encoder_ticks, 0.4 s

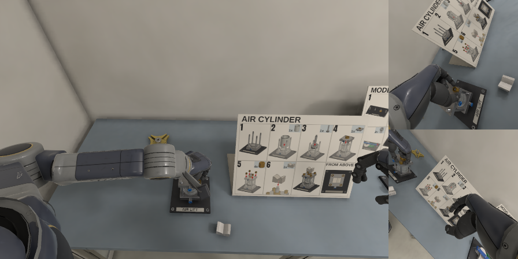R joints 80 69 -55 116 85 -92 -2, 402 -293 290, 0 0 -100, 87 50 0, 34, tips 15 22 125, 23 71 125, 6 71 125, -10 41 66, -21 39 60. L joints 52 68 -101 121 38 -66 49, 413 86 127, 0 0 -100, -89 46 0, 9, tips 15 -29 125, 15 -64 125, 6 -43 74, -10 -40 66, -21 -39 60. Torso joints 653. Base. Head 15 45. Camera 112 20 667, 68 18 -71, 26 -97 0
2955,2836,1418,3365,3017,997,2024,34,15,22,125,23,71,125,6,71,125,-10,41,66,-21,39,60,2636,2824,894,3427,2484,1298,2606,9,15,-29,125,15,-64,125,6,-43,74,-10,-40,66,-21,-39,60,653,0,0,2048,2219,2561

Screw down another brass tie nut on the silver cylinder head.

2955,2836,1417,3365,3017,997,2024,34,15,22,125,23,71,125,6,71,125,-10,41,65,-21,39,60,2642,2833,895,3423,2506,1315,2578,0,15,-42,122,16,-53,123,6,-43,73,-10,-40,66,-21,-39,59,653,0,0,2048,2219,2559
